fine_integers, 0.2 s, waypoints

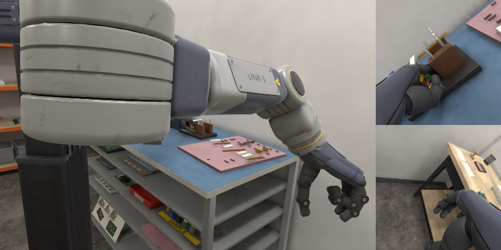R 492 -240 175, 1 0 -100, 100 0 1, 49, tips 15 14 125, 24 79 126, 6 78 125, -10 40 66, -21 40 60. L 224 747 17, 20 16 -97, -77 -59 -26, 0, tips 33 -78 94, 29 -110 121, 6 -41 64, -10 -38 59, -22 -38 54. Base. Camera 251 -658 428, -2 97 -25, 100 3 4
49247,-23984,17501,22166,22165,8,4911,1498,1443,12451,2390,7872,12556,586,7836,12540,-1018,3979,6647,-2128,3959,5972,22356,74659,1726,-26001,12819,-1583,0,3301,-7807,9434,2872,-11014,12147,552,-4055,6367,-981,-3805,5898,-2220,-3757,5449,0,0,0

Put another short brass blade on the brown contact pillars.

49244,-23989,17502,22170,22167,3,4917,1508,1415,12448,2387,7875,12554,582,7753,12538,-1027,3992,6644,-2175,3964,5915,22309,74693,1465,-26002,12819,-1586,0,3300,-7799,9431,2876,-11048,12124,538,-3976,6395,-984,-3809,5892,-2196,-3762,5499,2,-7,2
